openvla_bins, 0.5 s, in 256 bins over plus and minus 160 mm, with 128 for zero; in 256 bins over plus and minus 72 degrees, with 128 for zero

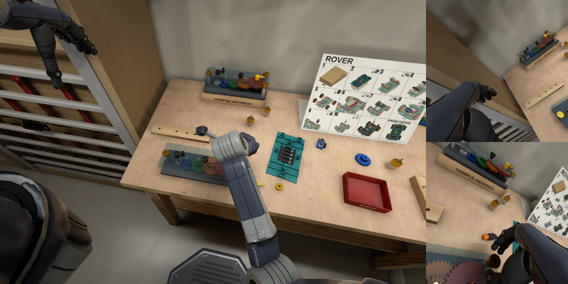R 87 45 700, -1 57 82, 55 -69 48, 34, tips 15 23 124, 24 71 125, 7 72 125, -10 40 66, -21 39 59. L -287 -161 418, 0 57 82, -21 80 -56, 96, tips 15 12 123, 21 -106 124, 4 -106 125, -13 -107 122, -28 -104 102. Base. Head 12 55. Camera 685, 0 -57 -82

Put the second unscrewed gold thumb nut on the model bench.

128 128 129 128 173 192 91 128 128 128 128 128 128 128 128 128 128 128 128 128 128 128 128 128 128 128 128 128 255 128 128 128 128 128 128 128 128 128 128 128 128 128 128 128 128 128 128 128 128
